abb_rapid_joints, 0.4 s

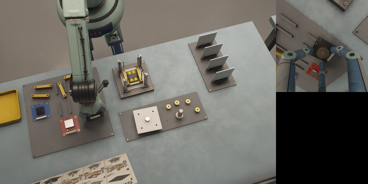R joints 12 36 93 -1 53 -15, 474 -117 41, -16 -1 -99, 99 6 -16, 54, tips 0 -36 147, 30 17 147, -30 18 147. Torso joints 280. Base. Camera 934 -64 1136, -39 12 -91, 29 96 0
MoveAbsJ [12.2,36.3,92.8,-0.9,52.5,-14.9], vmax, fine, tool0;
g_MoveTo 54.2;
Set_thumb [0.0,-35.6,146.8];
Set_index [30.0,17.4,146.8];
Set_middle [-30.2,17.6,146.6];
Set_torso [280.0];
Set_base [0.0,0.0,0.0];

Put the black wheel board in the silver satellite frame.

MoveAbsJ [12.3,37.5,93.7,-1.0,50.3,-14.9], vmax, fine, tool0;
g_MoveTo 55.7;
Set_thumb [0.0,-36.0,146.8];
Set_index [30.9,17.8,146.7];
Set_middle [-31.1,18.2,146.5];
Set_base [0.0,0.1,0.0];
